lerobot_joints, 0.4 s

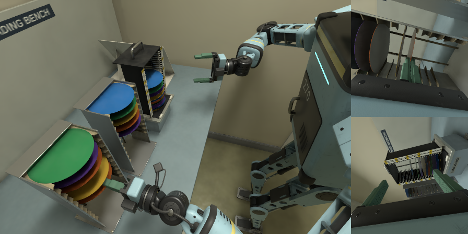R joints 75 55 -87 131 -27 -55 5, 505 -141 260, 93 37 0, 0 -1 -100, 110. L joints 31 45 -17 95 -10 -18 -33, 635 417 204, 100 -1 0, 0 0 -100, 0. Torso joints 500. Base. Camera 361 543 694, 24 -64 -73, -95 -31 -4
{"right_j1.pos": 75.1, "right_j2.pos": 55.2, "right_j3.pos": -87.1, "right_j4.pos": 130.9, "right_j5.pos": -27.1, "right_j6.pos": -54.6, "right_j7.pos": 5.1, "right_grip.pos": 100, "left_j1.pos": 31.1, "left_j2.pos": 44.7, "left_j3.pos": -17.3, "left_j4.pos": 94.7, "left_j5.pos": -10.5, "left_j6.pos": -18.2, "left_j7.pos": -33.0, "left_grip.pos": 0, "t1.pos": 499.6, "forward.pos": 0.0, "left.pos": 0.0, "turn_left.pos": 0.0}

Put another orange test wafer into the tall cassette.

{"right_j1.pos": 75.1, "right_j2.pos": 55.2, "right_j3.pos": -87.1, "right_j4.pos": 130.9, "right_j5.pos": -27.2, "right_j6.pos": -54.6, "right_j7.pos": 5.1, "right_grip.pos": 100, "left_j1.pos": 25.2, "left_j2.pos": 46.4, "left_j3.pos": -13.6, "left_j4.pos": 100.5, "left_j5.pos": -11.1, "left_j6.pos": -19.7, "left_j7.pos": -31.9, "left_grip.pos": 0, "t1.pos": 499.6, "forward.pos": 0.0, "left.pos": 0.0, "turn_left.pos": 0.0}
